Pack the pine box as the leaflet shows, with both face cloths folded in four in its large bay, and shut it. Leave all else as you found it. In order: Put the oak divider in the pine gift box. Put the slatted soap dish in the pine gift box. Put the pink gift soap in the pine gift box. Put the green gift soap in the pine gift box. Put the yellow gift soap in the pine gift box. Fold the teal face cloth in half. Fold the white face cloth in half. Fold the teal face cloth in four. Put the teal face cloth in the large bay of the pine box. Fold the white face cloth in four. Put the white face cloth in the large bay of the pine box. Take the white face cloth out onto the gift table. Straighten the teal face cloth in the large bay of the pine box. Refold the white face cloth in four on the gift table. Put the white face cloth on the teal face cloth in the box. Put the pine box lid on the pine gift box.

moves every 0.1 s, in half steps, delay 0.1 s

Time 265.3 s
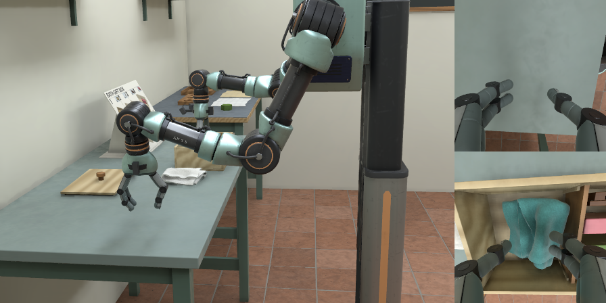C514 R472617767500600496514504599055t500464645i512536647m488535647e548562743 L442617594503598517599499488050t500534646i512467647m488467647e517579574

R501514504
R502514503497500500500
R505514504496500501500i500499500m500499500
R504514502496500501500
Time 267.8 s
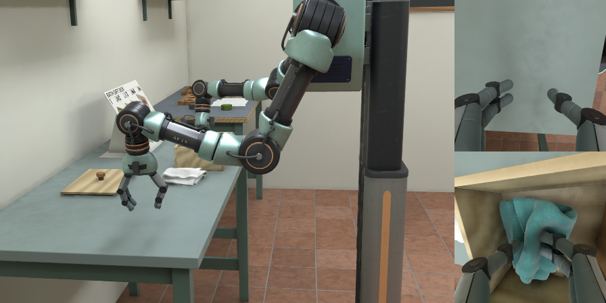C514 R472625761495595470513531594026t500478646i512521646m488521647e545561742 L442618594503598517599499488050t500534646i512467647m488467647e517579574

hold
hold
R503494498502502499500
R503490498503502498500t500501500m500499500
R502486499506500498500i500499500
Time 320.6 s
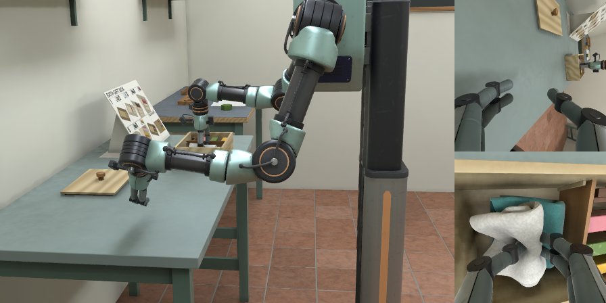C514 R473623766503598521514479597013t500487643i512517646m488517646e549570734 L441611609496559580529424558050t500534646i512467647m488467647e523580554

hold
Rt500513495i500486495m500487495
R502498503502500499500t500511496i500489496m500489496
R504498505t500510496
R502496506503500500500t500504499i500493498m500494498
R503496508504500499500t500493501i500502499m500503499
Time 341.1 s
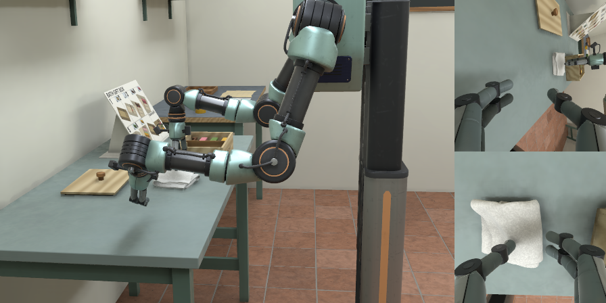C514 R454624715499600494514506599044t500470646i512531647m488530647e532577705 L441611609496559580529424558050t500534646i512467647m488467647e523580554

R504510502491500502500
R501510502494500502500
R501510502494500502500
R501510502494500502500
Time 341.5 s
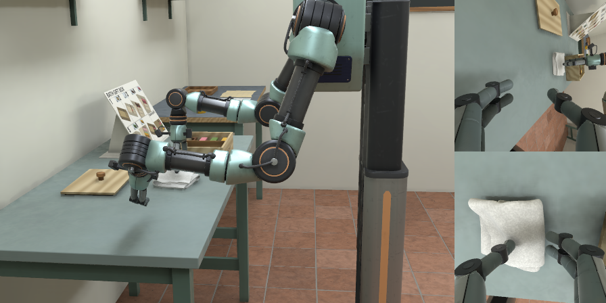C514 R454627715498599488514512598044t500469646i512530647m488530647e533577707 L441611609496559580529424558050t500534646i512467647m488467647e523580554

R503510500496500501500
R503510500496500501500
R503510500496500501500
R503510500496500501500
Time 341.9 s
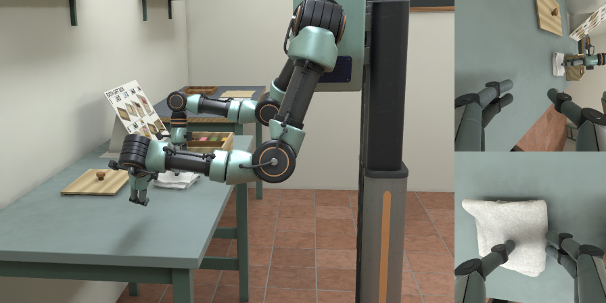C514 R454629715498599484514516598044t500469646i512530647m488530647e534577709 L441611609496559580529424558050t500534646i512467647m488467647e523580554

R503508500496500501500
R503508500496500501500
R503508500t500501500
R502506499497500500500m500499500
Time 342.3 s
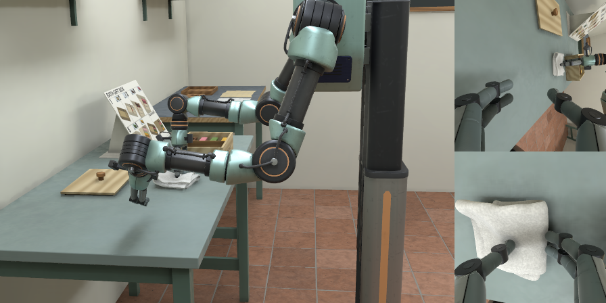C514 R454632715497598481514519597043t500469646i512530647m488530647e534577710 L441611609496559580529424558050t500534646i512467647m488467647e523580554

hold
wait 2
R501498502i500499500
R501496502t500499500
R500494503503500500500m500500499
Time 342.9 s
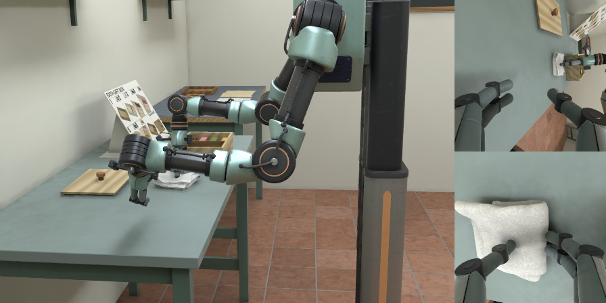C514 R454632715498598480514520597042t500470646i512529647m488529647e534576710 L441611609496559580529424558050t500534646i512467647m488467647e523580554

R501490504
R502490506
R503494508t500500499m500501500
R503496510
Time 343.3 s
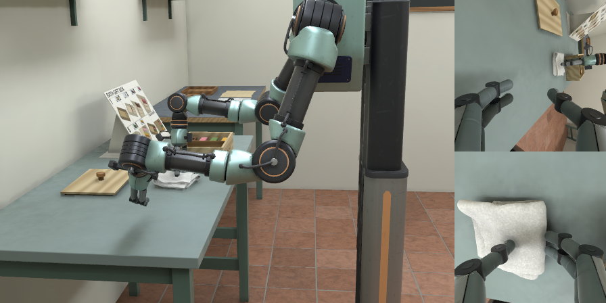C514 R454631716497598481514519597043t500469646i512529647m488529646e534576711 L441611609496559580529424558050t500534646i512467647m488467647e523580554

R503500510498500501500
R503504508t500501500
R504506505498500501500t500499500
R502506503t500503500i500497499m500498500
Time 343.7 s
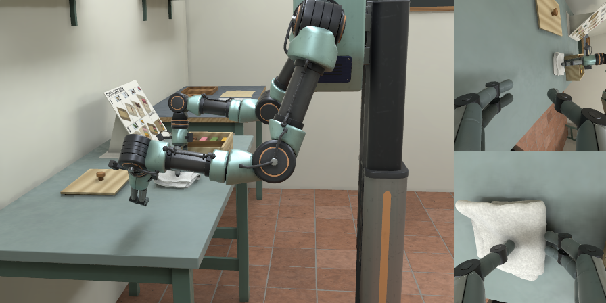C514 R454631718497598481514520597043t500469645i512529647m488529646e534576712 L441611609496559580529424558050t500534646i512467647m488467647e523580554

R501506502t500506499i500494499m500495500
R502506499t500508499i500494499
R502506499t500506499
Rm500498500
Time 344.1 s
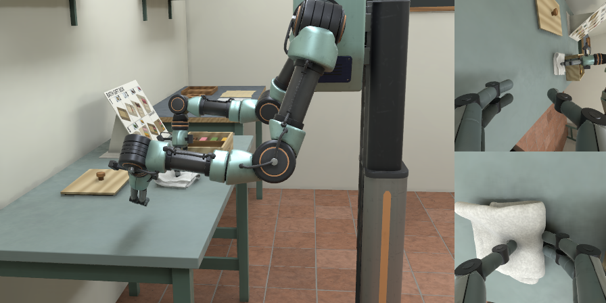C514 R454633718497598480514520597035t500472645i512524646m488525646e534576712 L441611609496559580529424558050t500534646i512467647m488467647e523580554

Rt500502500
Rt500501500i500499500
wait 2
R503502500499500498500t500504500i500498500m500499500
R503502498t500505500i500497500m500498500
R503502498497500500500t500510498i500494499m500494499
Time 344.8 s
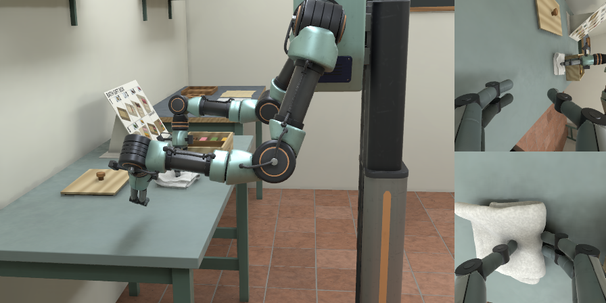C514 R454633718497598479514521597034t500473645i512523646m488524646e534576712 L441611609496559580529424558050t500534646i512467647m488467647e523580554

R503502498496500501500t500515495i500489497m500489497
R503502498t500516495i500488497m500488497
R502500496497500500500
R502500496494500499500t500509498i500494499m500494499
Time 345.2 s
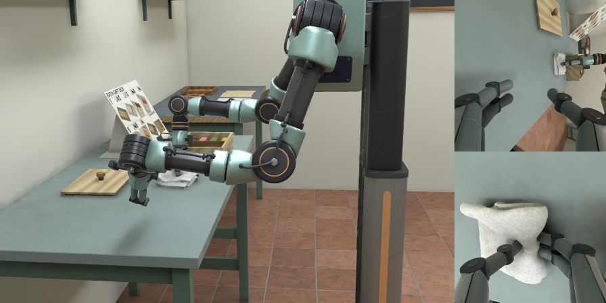C514 R454633717497597477514523596019t500481643i512516644m488517644e534576713 L441611609496559580529424558050t500534646i512467647m488467647e523580554

R502500499494500499500t500507499m500496500
R503502498496500501500t500505499i500496500m500497500
R504502495496500501500t500505499
R502502493496500501500
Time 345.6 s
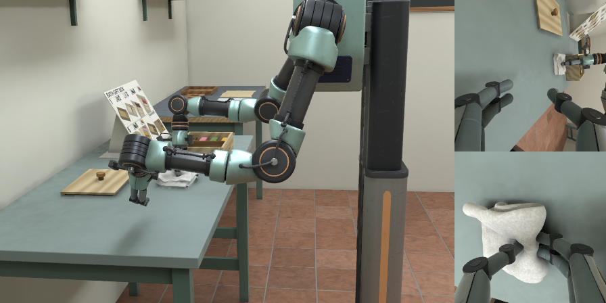C514 R454633717497596474514527595017t500482644i512516645m488516645e534575714 L441611609496559580529424558050t500534646i512467647m488467647e523580554

R501502494496500501500i500495499m500496499
R502502496496500501500t500509497i500493498m500494498
R502500496494500499500t500510497i500492498m500493498
R502500496494500499500t500517493i500487495m500488496
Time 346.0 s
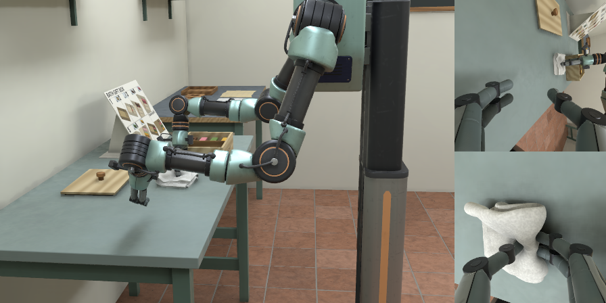C514 R454633716496596471513530595017t500482644i512515645m488516645e534575714 L441611609496559580529424558050t500534646i512467647m488467647e523580554

R502502496496500501500t500518493i500486495m500487496
R502502496496500501500t500518492m500487496
R502500496494500502500i500487495
R502500496494500502500t500518492i500487495
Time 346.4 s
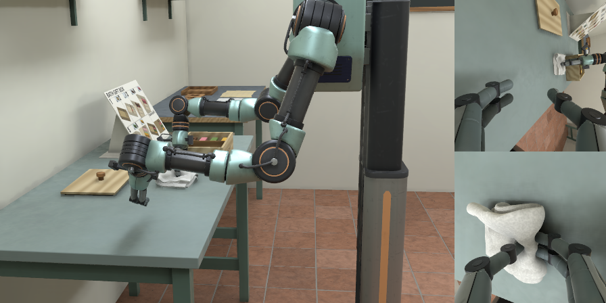C514 R454633716496594467513533593013t500484644i512513645m488513645e534575715 L441611609496559580529424558050t500534646i512467647m488467647e523580554

R503500498496500501500
R503500498497500500500
R503500498497500500500i500487495m500488495
hold
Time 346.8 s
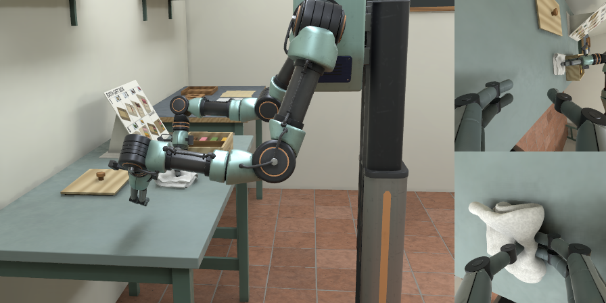C514 R454633715495593464513536592012t500484644i512513645m488513645e534574716 L441611609496559580529424558050t500534646i512467647m488467647e523580554

hold
hold
Rm500488496
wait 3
Ri500487495
hold
hold
R502498499
R502492496
R500484493504500499500
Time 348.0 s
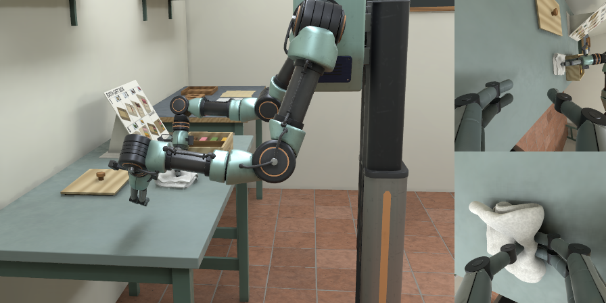C514 R454633715496593464513537592012t500483644i512513645m488513645e534574716 L441611609496559580529424558050t500534646i512467647m488467647e523580554

R500476493507500500500
R501470494510500500500
R502468493510500500500
R502466493510500503500i500486495m500488495
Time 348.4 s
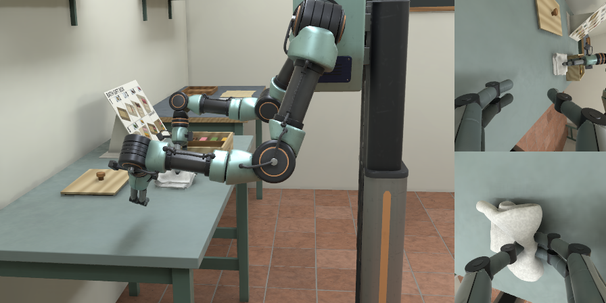C514 R454628714496595468514532594012t500484644i512513645m488513645e534575715 L441611609496559580529424558050t500534646i512467647m488467647e523580554

R505466494510500503500
R507466492511500502500t500518492
R505468494512500503500
R504468495511500504500m500487495
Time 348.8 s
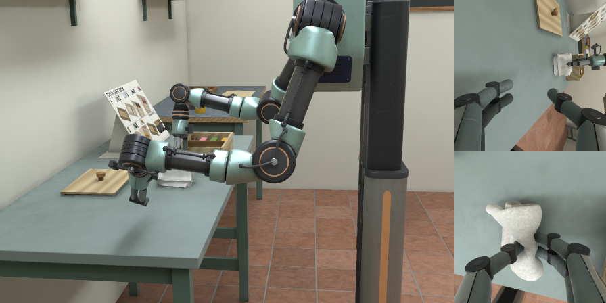C514 R455622713494597476513525596012t500484644i512513645m488513645e536576713 L441611609496559580529424558050t500534646i512467647m488467647e523580554

R505466496511500504500t500518492
R504464499508500504500
R503466500508500504500t500518492i500485494
R504466502508500507500
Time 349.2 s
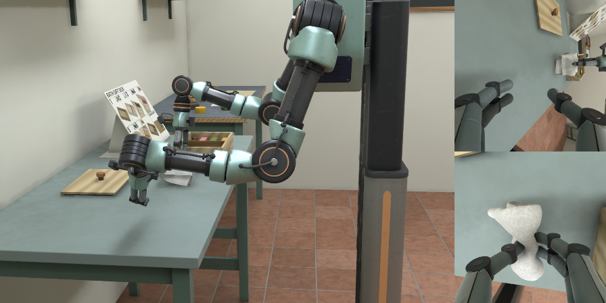C514 R455615712491598483513518598012t500485644i512513646m488513646e537577711 L441611609496559580529424558050t500534646i512467647m488467647e523580554

R505466504507500510500
R507466510507500510500
R507470512506500508500
R507472512506500508500m500486494
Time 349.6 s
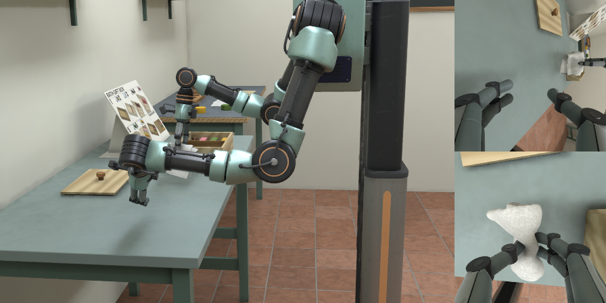C514 R456608713485598489512513598011t500485644i512513646m488514646e539578712 L441611609496559580529424558050t500534646i512467647m488467647e523580554

R508474514505500506500t500518492
R511474514501500504500
R512472516500500503500
R512474519500500503500
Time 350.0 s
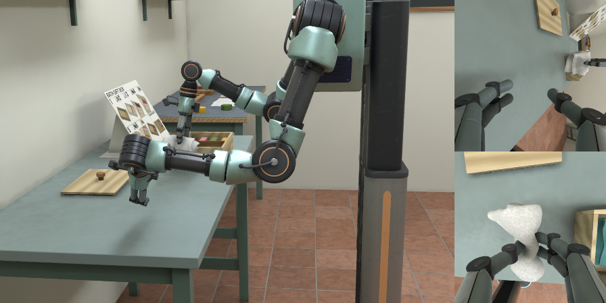C514 R457602717480598492511510599011t500485644i512514646m488514646e541577716 L441611609496559580529424558050t500534646i512467647m488467647e523580554

R512474519
R513478517501500502500
R511484514
R508490511
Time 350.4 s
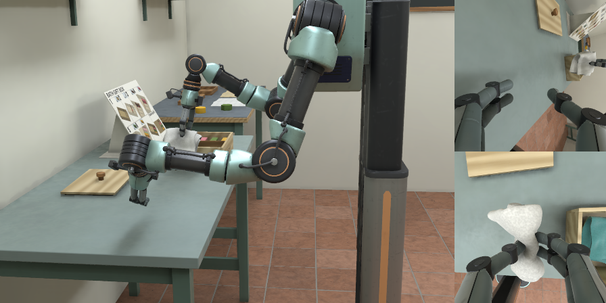C514 R459597721479597492511510599011t500485644i512514646m488514646e543575722 L441611609496559580529424558050t500534646i512467647m488467647e523580554

hold
R501496502
hold
hold
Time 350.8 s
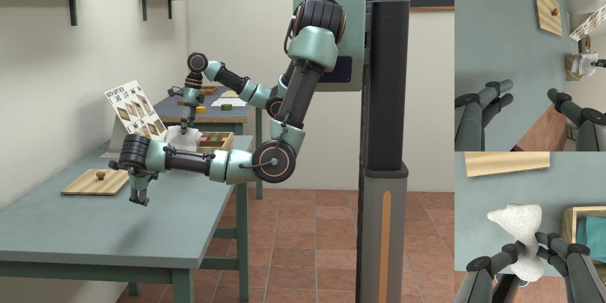C514 R460596722479597492511510599011t500485644i512514646m488514646e544574725 L441611609496559580529424558050t500534646i512467647m488467647e523580554

hold
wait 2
R502498499501492502500
R502498499504484502500
R504498499505474504500
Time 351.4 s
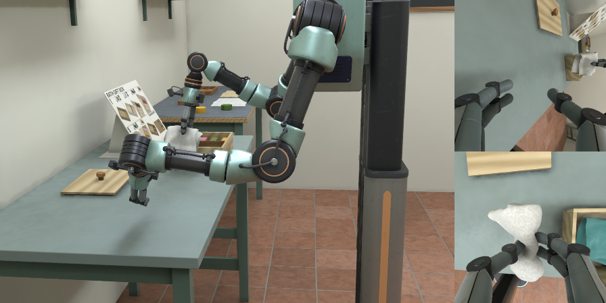C514 R460596722479597492507510599011t500485644i512514646m488514646e544574725 L441611609496559580529424558050t500534646i512467647m488467647e523580554

R503498498505468504500
R503500498507464502500
R503500498507464502500
R500500497508464504500
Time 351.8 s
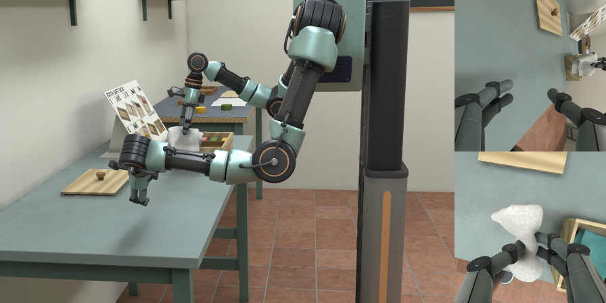C514 R460596722479597491483505598011t500486644i512513646m488513645e544574725 L441611609496559580529424558050t500534646i512467647m488467647e523580554

R500498497508464504500
R502498496506464505500
R503500498505464504500i500484494
R503500498507464502500
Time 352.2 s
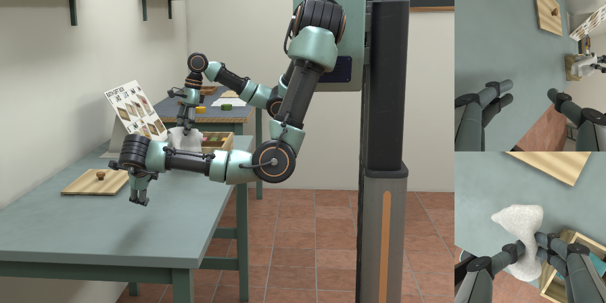C514 R460596721478597491458499591010t500486644i512513646m488513645e544574725 L441611609496559580529424558050t500534646i512467647m488467647e523580554

R503498498508464504500
R502498496506464505500
R502498496506464505500m500486495
R503498498508464504500t500518492
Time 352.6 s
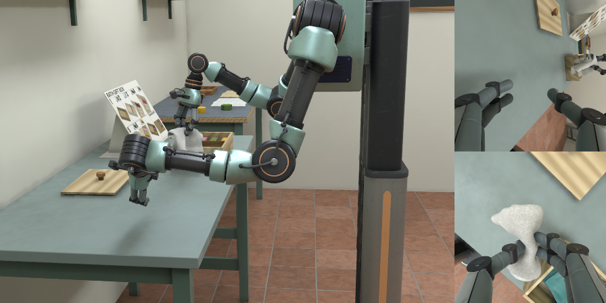C514 R460596721478597490435493576010t500486644i512512646m488512645e545574725 L441611609496559580529424558050t500534646i512467647m488467647e523580554

R503498498508466504500
R503500498507466502500
R505500496505464504500t500519491i500484493
R505500496506464505500
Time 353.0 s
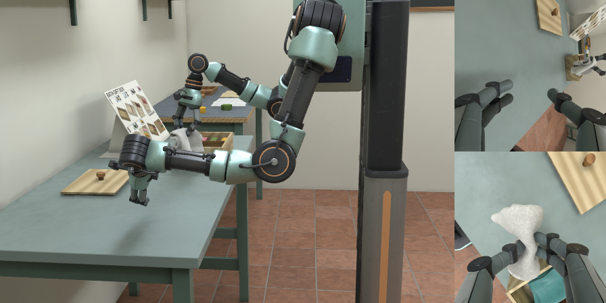C514 R460597721478597489418488556009t500486644i512512646m488512646e545574725 L441611609496559580529424558050t500534646i512467647m488467647e523580554

R505498496508464504500
R504498495508464504500m500486494
R502498496506464505500
R503498498506464505500
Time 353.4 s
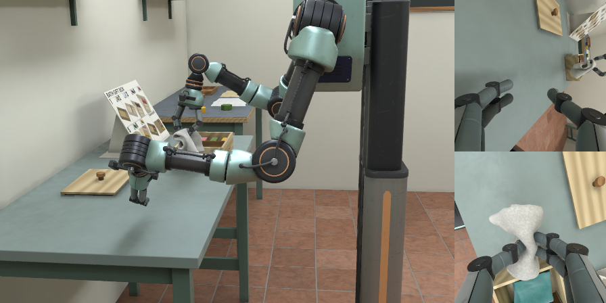C514 R461597720478597489407483532009t500486644i512512646m488512646e545575725 L441611609496559580529424558050t500534646i512467647m488467647e523580554

R503498498506464505500
R503498498506464505500
R503498498506466505500
R502498496506466505500
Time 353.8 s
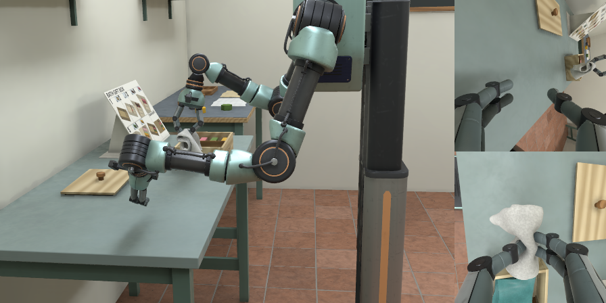C514 R461597719478597487403478505008t500486644i512512646m488512646e546574725 L441611609496559580529424558050t500534646i512467647m488467647e523580554

R502498496508464504500
R502498496509464506500
R502500496508466507500
R503500498506466505500
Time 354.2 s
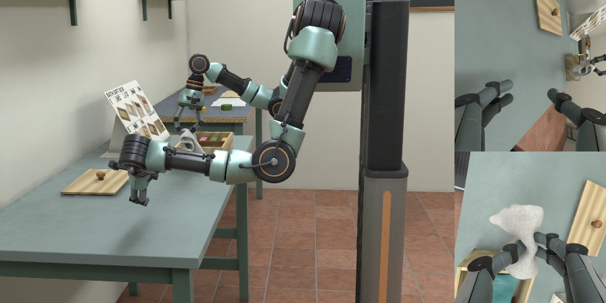C514 R461597719477597487406475478008t500486644i512511646m488511646e546575725 L441611609496559580529424558050t500534646i512467647m488467647e523580554

R503498498506464505500
R502498499506464505500
R502500499506464505500
R502498499506464505500
